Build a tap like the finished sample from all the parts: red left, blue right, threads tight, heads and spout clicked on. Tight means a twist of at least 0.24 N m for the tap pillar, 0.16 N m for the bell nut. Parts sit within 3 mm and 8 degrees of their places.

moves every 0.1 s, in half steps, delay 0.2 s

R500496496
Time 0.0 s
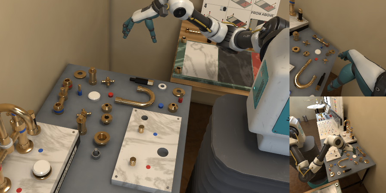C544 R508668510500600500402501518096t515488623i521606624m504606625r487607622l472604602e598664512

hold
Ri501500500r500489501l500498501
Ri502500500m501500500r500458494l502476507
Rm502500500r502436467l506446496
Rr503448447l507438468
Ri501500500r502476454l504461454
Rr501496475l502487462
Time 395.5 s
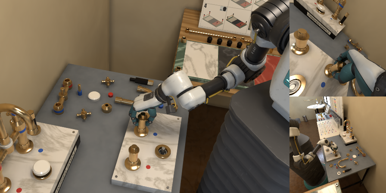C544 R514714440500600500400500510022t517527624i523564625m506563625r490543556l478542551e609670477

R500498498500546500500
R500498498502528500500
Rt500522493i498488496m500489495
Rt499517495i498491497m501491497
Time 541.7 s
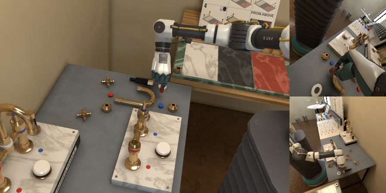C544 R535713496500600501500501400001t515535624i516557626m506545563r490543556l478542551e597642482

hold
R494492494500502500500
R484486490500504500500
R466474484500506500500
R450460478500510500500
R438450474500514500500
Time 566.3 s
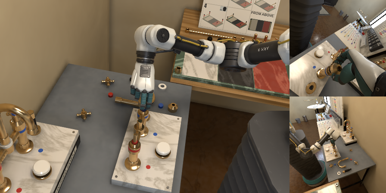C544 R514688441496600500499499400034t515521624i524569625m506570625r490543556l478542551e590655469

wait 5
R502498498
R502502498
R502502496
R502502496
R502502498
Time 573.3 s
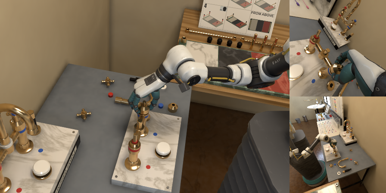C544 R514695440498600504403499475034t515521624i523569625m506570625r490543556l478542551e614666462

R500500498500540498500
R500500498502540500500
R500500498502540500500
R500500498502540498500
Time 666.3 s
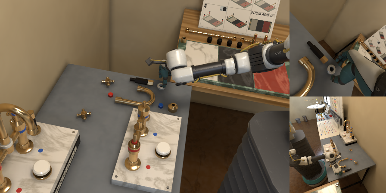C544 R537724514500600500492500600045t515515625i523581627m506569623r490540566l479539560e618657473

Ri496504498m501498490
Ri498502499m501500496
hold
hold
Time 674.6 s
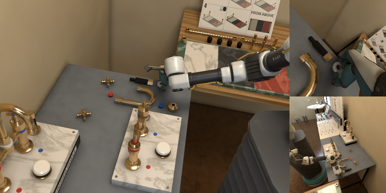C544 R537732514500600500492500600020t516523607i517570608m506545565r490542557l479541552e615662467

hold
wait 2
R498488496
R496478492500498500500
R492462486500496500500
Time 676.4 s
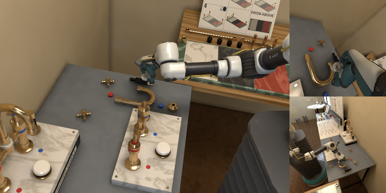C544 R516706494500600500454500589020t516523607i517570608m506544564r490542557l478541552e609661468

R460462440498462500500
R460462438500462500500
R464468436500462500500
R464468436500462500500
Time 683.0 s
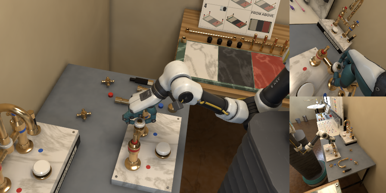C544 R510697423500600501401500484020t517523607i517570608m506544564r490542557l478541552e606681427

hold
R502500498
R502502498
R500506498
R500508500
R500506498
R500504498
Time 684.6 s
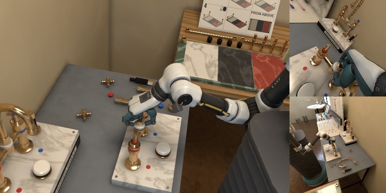C544 R510699423500600501401500484020t517522607i517570608m506544564r490542557l478541552e607681426

Rt499498500i499504500m500499507r500499506l501497503
Rt500500499m500500506l501498503
Rm500500503r500500504l501499503
R502500496m500500504
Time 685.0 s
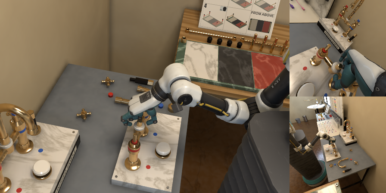C544 R510699423500600501401500484030t515516607i516578608m506543568r490540560l478539555e607681426

R502498496m500501504r500500502
R502492496m500501505r500500502l500500501
R500484496m500501505l500500501
R498472496m500501504
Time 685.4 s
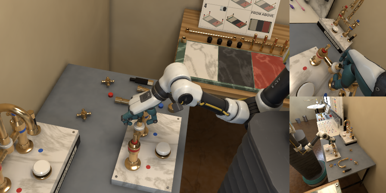C544 R511698423500600501401500484030t516516607i516578608m506543572r490540565l479538558e607681427

R498462496m500500501l500501501
R500456498m500500498
R500456498l500501501
R500462498
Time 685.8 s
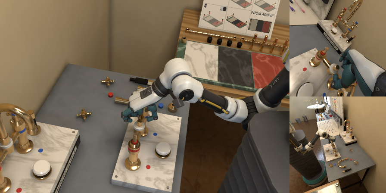C544 R510694423500600501401500484030t516516607i516578608m506544577r490540566l479538559e605681427

R500472498
hold
R500494498
hold
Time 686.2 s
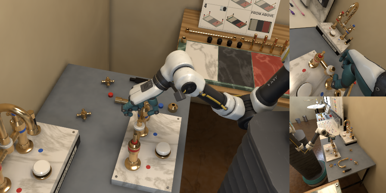C544 R510687423500600501401500484030t516516607i516578608m506544574r490540566l479539560e601680428

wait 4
R502490498500494500500
R506484498498486498500
R512480496498478498500
R516482496500476500500
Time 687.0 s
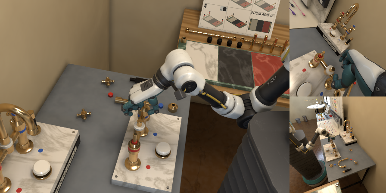C544 R510686423500600501402500482030t516516607i516578608m506544574r490540566l479539560e601680429

R512490496500482500500
R506494496
hold
hold
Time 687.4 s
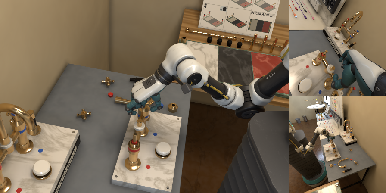C544 R513684423501600500405501468030t516516607i516578608m506544574r490540566l479539560e601678437

hold
Rt500499501i500501501
Rt501495508i501506509m499500511
Rt503487515i502517516m498514535
Rt499478515i505524514m499537547
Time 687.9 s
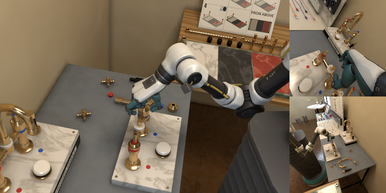C544 R513683422501600500405501468030t516516607i516578608m506544574r490540566l479539560e601677438

Rt500478509i507519507m501558538
Rm502544517
Rt499494500i504502500m501527502
Rt499497499m500512499
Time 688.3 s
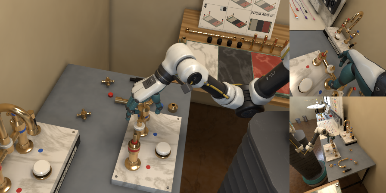C544 R513684422501600500405501468080t516495624i520604625m505576622r490540566l479539560e601677438

hold
hold
R502498496500496500500t499513501i500488501m500487500
R504498496500492500500t499517501m500487500
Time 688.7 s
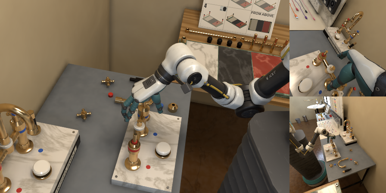C544 R513683422501600500405501468096t516488623i524606624m506605625r490540566l479539560e601677438

R512498494500484500500i500488500m500487500
R518496492500478500500t500512500i500490499m500488500
R524496492500470500500t500507500i500489500m500488500
R526494492500466500500t500507500i500494500m500495500
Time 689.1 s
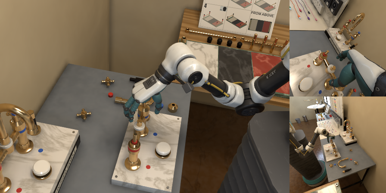C544 R514684422501600500407501463075t515503624i524593626m506593625r490540566l479539560e602676441

R526496496500464500500i500495500m500495500
R526498498500464500500t500505500i500498500m500499500r500500499l500500499
R526502500498464500500t500502500i500497500m500497500r501500500l501500500
R528506502498464500500t500504500i500498500r500500499
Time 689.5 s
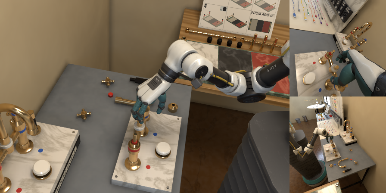C544 R519683421501600501418501443057t515511624i524583625m506583625r490540566l479539560e605671453

R526508506500466500500t500499500i500499500r500500501l500500501
R526508508500464500500
R526508508500464498500
R526508510498464498500
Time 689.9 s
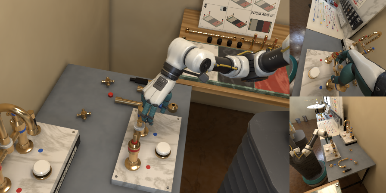C544 R524684423500600501434501425051t515515624i524581625m506581625r490540566l479539559e609661468

R526510512498464500500
R524512516500464500500
R526524526500466500500
R526538538500464500500
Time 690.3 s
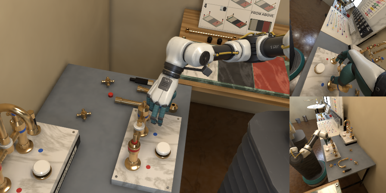C544 R530687425500600500455501411053t515513624i524581625m506581625r490540566l478539560e610649479

R526552552500464500500
R526558560500464500500
R524558566500466500500
R526558570500468498500
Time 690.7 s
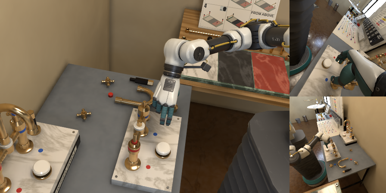C544 R535694433500600501478501402053t515513624i524581625m506581625r490540566l478539560e611639485

R524552576500476498500
R522546580500482500500
R520542586502486500500
R520542586502490500500
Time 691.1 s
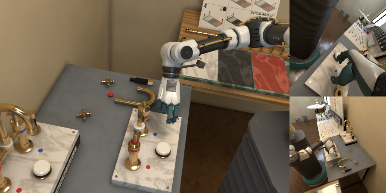C544 R540706447501600500499500400053t515513624i524581625m506581625r490540566l478539560e612638486

R518540586500492500500
R520536586500494500500
R518530580
R518524568
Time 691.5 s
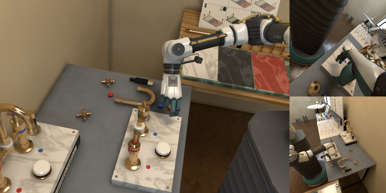C544 R544715465500600500506500400053t515513624i524581625m506581625r490540566l478539560e612637487

R512518548
R508510528
R504502510
hold
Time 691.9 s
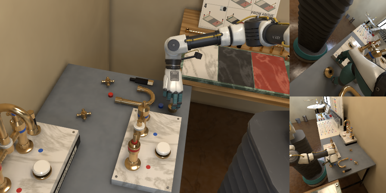C544 R547720479500600500508500400053t515513624i524581625m506581625r490540566l478539560e611638486

hold
hold
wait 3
R500500498t500501500i500499500m500499500
R500504498
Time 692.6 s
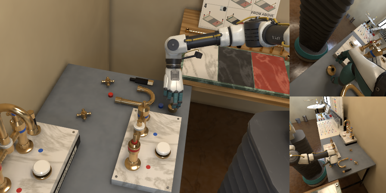C544 R548721480500600500508500400053t515513624i524581625m506581625r490540566l478539560e611638486

R498512496
R498516496
R500522496
R500524498
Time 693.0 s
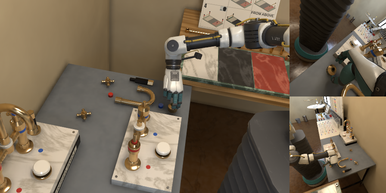C544 R547723480500600500508500400052t515513624i524580625m506580625r490540566l478539560e610640485

R500524498
R500522498
R500516500
R500510500
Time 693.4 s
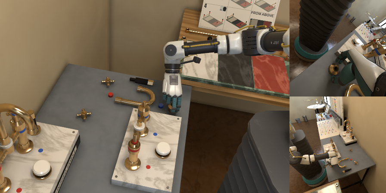C544 R547727480500600500508500400051t515514624i524580625m506580625r490540566l478539560e609646481

hold
R500498498
hold
hold
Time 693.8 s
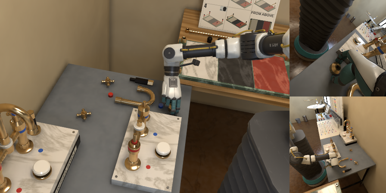C544 R547731481500600500508500400051t515514624i524580625m506580625r490540566l478539560e608649479

hold
R502496496
R504494494
hold
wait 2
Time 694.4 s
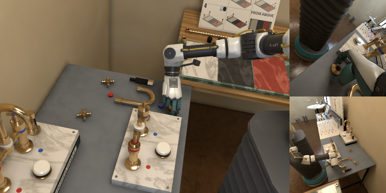C544 R548731480500600500508500400051t515514624i524580625m506580625r490540566l478539560e609648479

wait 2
Rt500505500i500495500m500495500
hold
Ri500495500
Rt500504500i500495500m500495500
Rt500504500i500495500
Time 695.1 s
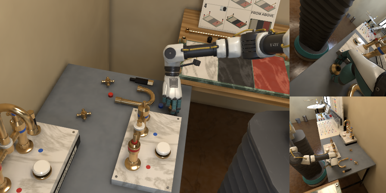C544 R548730480500600500508500400043t515517624i524576625m506576625r490540566l478539560e609648480

Ri500495500m500495500
Rt500499500i500495500m500495500
Rt500504500i499498500m500499500r500500499l500500499
Rt501511498i499497499m500497499r500500497l501500498
Rt502519496i499495498m500495498l501500497
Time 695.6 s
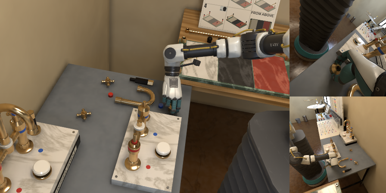C544 R548730480500600500508500400037t515519624i524571626m506571625r490540566l478539560e609648480

Ri499493498m500493497r500500497
Rt501518496i499490498m500491497r500500497l501500497
Rt501517496r500500497
Rr500500497l500500498
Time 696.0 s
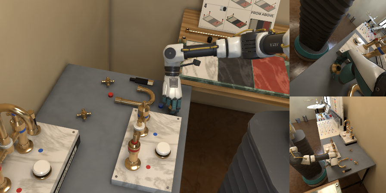C544 R548730480500600500508500400034t515522624i524571625m506571625r490540564l479539557e609648480

Rr500500497l500500498
R500494498
R502486498i499491498r500501497l500501498
R502474498
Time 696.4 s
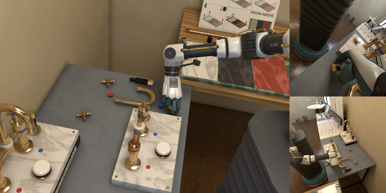C544 R548730480500600500508500400034t515522624i524570625m506571625r490540560l479539555e609648480

R498454492
R494436478r499501499l500501498
R490434450
R486438426
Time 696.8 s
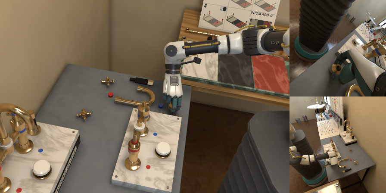C544 R548726480500600500508500400034t515522624i524570625m506571625r490541557l479540553e610644483

R482444412r500501499l500501499
R480446412
R478442414
R478436416500502500500
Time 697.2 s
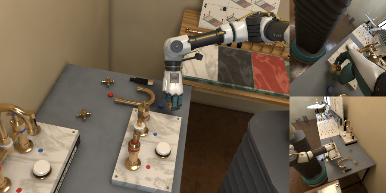C544 R545715470500600501508501400034t515522624i524570625m506571625r490541557l478541551e612634488

R478434420500504500500
R478434422500506500500
R478434426498506500500
R472432428498506500500
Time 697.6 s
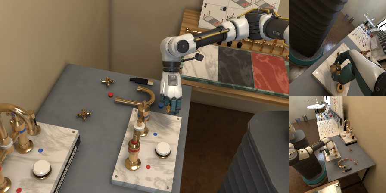C544 R541704453500600501507501400034t515522624i524570625m506571625r490542556l478542551e610632489

R460430440500506500500
R448428456500506500500
R434434480500506500500
R424446500
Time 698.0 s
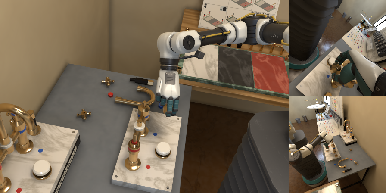C544 R535689438500600501502501400034t515522624i524570625m506571625r490542556l478542551e606638485

R424468516500502500500
R432484524
R450494522
R468496514
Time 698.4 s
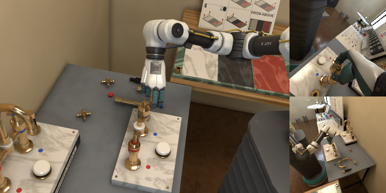C544 R523679436500600500500500400034t515522624i524570625m506571625r490542556l478542551e593649475

R486496506
hold
hold
Rt500517496r500501500
